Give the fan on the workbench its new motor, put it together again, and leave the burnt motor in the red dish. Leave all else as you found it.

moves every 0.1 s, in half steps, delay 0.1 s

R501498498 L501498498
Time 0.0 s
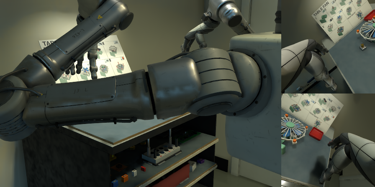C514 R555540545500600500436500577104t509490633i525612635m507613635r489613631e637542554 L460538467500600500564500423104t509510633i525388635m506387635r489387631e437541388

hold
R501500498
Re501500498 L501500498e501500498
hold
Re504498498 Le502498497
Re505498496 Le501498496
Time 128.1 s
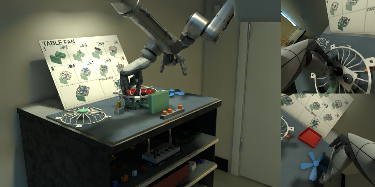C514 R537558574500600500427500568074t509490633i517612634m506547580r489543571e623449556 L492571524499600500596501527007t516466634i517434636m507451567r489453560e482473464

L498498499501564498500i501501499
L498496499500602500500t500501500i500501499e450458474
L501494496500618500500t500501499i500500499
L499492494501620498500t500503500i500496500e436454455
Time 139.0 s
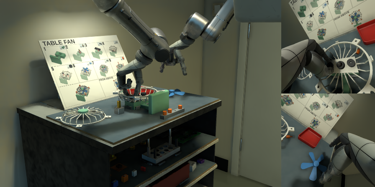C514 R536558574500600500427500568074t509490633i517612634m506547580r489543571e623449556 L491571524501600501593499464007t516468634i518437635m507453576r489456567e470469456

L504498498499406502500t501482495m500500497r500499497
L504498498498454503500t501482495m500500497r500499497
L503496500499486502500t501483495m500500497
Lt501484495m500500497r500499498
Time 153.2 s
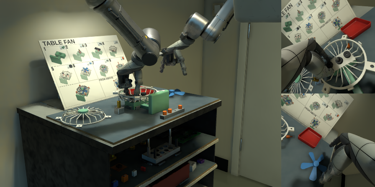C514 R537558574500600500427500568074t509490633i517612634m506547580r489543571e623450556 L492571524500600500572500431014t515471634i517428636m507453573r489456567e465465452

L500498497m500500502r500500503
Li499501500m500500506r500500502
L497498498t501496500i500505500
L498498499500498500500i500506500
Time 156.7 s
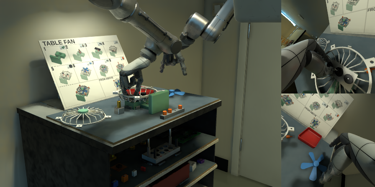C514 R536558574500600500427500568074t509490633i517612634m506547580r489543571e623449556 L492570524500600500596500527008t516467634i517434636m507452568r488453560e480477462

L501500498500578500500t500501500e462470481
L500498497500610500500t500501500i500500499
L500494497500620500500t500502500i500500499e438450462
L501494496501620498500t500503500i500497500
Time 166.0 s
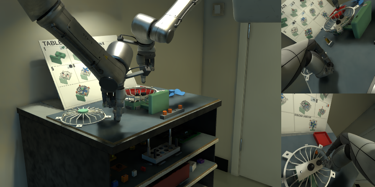C514 R504559537500600500512500599006t516535633i518566634m507547578r489543569e572462540 L481579482500600500532500405007t516467634i517435635m507452568r489453560e441471409

Lt500488497
R503498500 Lt500488497
Lt500487496
Lt500487496
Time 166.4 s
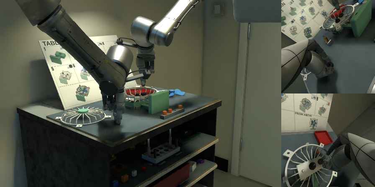C514 R504561536500600500512500599013t515530635i516571635m507547580r489544572e571464540 L481580481501600500533500405007t516467634i517436635m507452568r489453560e442473409

Lt500487496
R504498501 L503498502t500488497
R506498502 Lt500488497
Lt500488496
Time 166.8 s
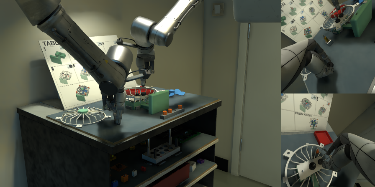C514 R504561536500600500512500599013t515530635i516571635m507547580r489544572e571464540 L481580482501600501533500405007t516467634i517435635m507452568r489453560e442473409

Lt500487496
Lt500487496
R503502500 Lt500490497i501510497
R501520498 Lt500496499i500504499
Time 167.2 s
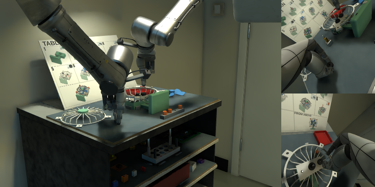C514 R504561536500600500512500599013t515530635i516571635m507547580r489544572e571464540 L481580482501600501533500405007t516467634i517435635m507452568r489453560e442473409

R500540500 Lt500501500i500499500
R502546501e488532486
R503540500 L503496500t500501500i500499500
R501520498502500501500 L503480500
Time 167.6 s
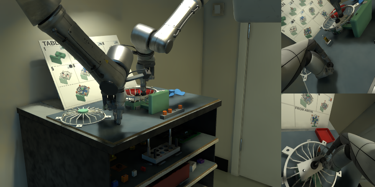C514 R504568537501600500512500599013t515530635i516571635m507547580r489544572e570469538 L481580482501600501533500405010t515468634i517434636m507452568r489453560e442473409

R504506498 L503456500t500502500i500498500e494462505
L501430498t499505500i500493500m500500502r500501503e491438505
L504414498499500502500m500503505r500501505
L503418500t499502500i499495500m500500506r500501506
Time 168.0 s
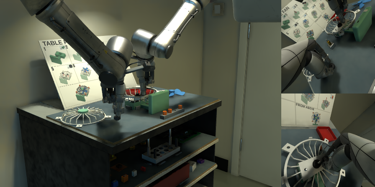C514 R504571536500600500512500599014t515529635i516571635m507547581r489544572e570471538 L481572482501600501533501405013t515471634i517431636m507452568r489453561e440466409

L503434500m500500507r500501506
L503462500m500500506r500501505
Lm500500505r500502504
L503498500
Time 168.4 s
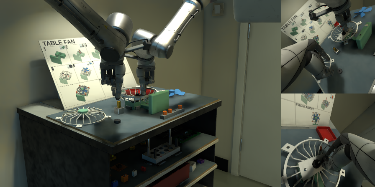C514 R504571537500600500512500599014t515529635i516571635m507547581r489544572e570471538 L481558482500600501533501405017t515473634i516426636m507453577r489455569e439455408

Lm500500502
Rt501503500
Rt501507500i500496501
R500498500t501504500
Rt500501499i500495500
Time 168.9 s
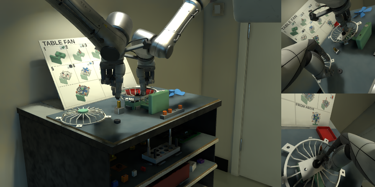C514 R504571536500600500512500599012t515531635i516571636m507547580r489544572e570471538 L481558482500600500533500405017t515473634i516426636m507453580r489457571e439455408

R502498501500498500500i501494499
Ri501493499
R503498500500494500500t500504499i500497499
R503498500500456500500t501512497i501492497m500500498r500500498
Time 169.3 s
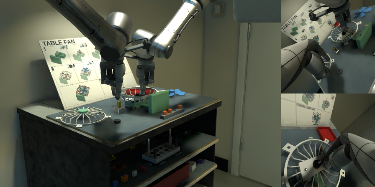C514 R504571537500600500511500599010t515530634i517565636m507547580r489544572e570471538 L481558482500600500533500405017t515473634i516426636m507453580r489457571e439455408

R501498498499410502500t502519495i502485495m500500496r500500497e546466535
R503498500499386502500t502521494i503482494r500500497
R504498501499380502500t502520494i503483494m500500497r500500497e567466541
R504498501499380502500t502520494m500500497r500500497
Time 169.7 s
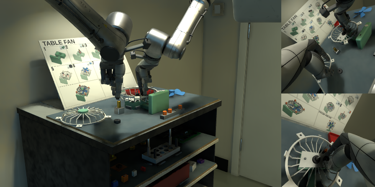C514 R503571536501600501458500591007t516532634i517564635m507547577r489544569e577465543 L481558482500600500533500405017t515473634i516426636m507453580r489457571e439455408

R503496500499380502500t502519494m500500497r500500497e562480530
R503496500497378500500t502519494m500500497r500500497
R504498501497384500500t502519494m500500497r500501497
R508498503497424500500t502519494m500500497r500501497
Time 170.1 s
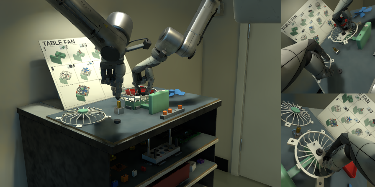C514 R503571536501600501403500525007t516533634i517564635m507548574r489544565e589460549 L481558482500600500533500405017t515473634i516426636m507453580r489457571e439455408

R508498503497470500500t502519494m500500497r500501497
Rt502517495i503482493m500500497
R503498502499500502500t501516495m500500497r500501498
Rt501516495m500501498r500502499
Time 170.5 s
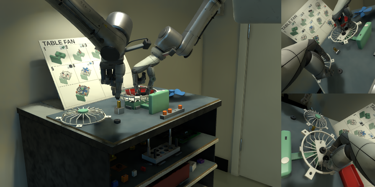C514 R503571536501600500400501491006t516534634i517565636m507548570r489545561e592462550 L481558482500600500533500405017t515473634i516426636m507453580r489457571e439455407

Rt501516495
Rt501513496i502485495
Rt501505499i501494499r500499500
R504498501500506500500t500499500i500501500m500499500
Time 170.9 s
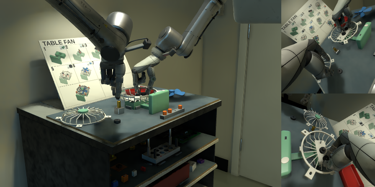C514 R503571536500600500400500491007t516534634i517565636m507549568r489547560e593463550 L481558482500600500533500405017t515473634i516426636m507453580r489457571e439455408

R502498501500546500500
R502498501500590500500t500499500i500500499e466486489
R503494500500614500500t500499500
R501492498500620500500t500498500i500502500e437502474
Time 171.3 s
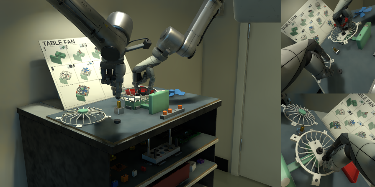C514 R504571537500600499403500524009t516532634i517567636m507548568r489546560e591461550 L481558482500600500533500405017t515473634i516426636m507453580r489457571e439455408

R502496497501622498500t500497499i500504500e426516465
R502498497504622498500t500498500
R502500497504620495500t500499500e425542453
R505504496502614497500
